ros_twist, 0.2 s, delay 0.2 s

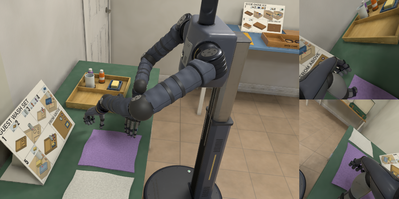R 342 72 59, 0 0 -100, 31 95 0, 88, tips 15 -5 125, 21 100 126, 4 97 126, -12 96 122, -27 94 107. L 544 28 59, 0 0 -100, -71 70 0, 46, tips 15 -16 124, 21 -77 125, 4 -77 126, -12 -78 122, -27 -80 109. Base. Camera 432 1194 975, -11 -83 -54, -99 9 6

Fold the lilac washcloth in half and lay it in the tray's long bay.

right_twist: {linear: {x: 0.000, y: 0.000, z: 0.000}, angular: {x: 0.00, y: 0.00, z: 0.00}}
right_gripper: {position: 0.096}
right_thumb: {thumb_x: 0.000, thumb_y: 0.000, thumb_z: 0.000}
right_index: {index_x: 0.000, index_y: 0.000, index_z: 0.000}
right_middle: {middle_x: 0.000, middle_y: 0.000, middle_z: 0.000}
right_ring: {ring_x: 0.000, ring_y: 0.021, ring_z: 0.000}
right_little: {little_x: -0.005, little_y: 0.021, little_z: -0.009}
left_twist: {linear: {x: 0.000, y: 0.000, z: 0.000}, angular: {x: 0.00, y: 0.00, z: 0.00}}
left_gripper: {position: 0.046}
left_thumb: {thumb_x: 0.000, thumb_y: 0.000, thumb_z: 0.000}
left_index: {index_x: 0.000, index_y: 0.000, index_z: 0.000}
left_middle: {middle_x: 0.000, middle_y: 0.000, middle_z: 0.000}
left_ring: {ring_x: 0.000, ring_y: 0.000, ring_z: 0.000}
left_little: {little_x: 0.000, little_y: 0.000, little_z: 0.000}
cmd_vel: {linear: {x: 0.000, y: 0.000}, angular: {z: 0.00}}
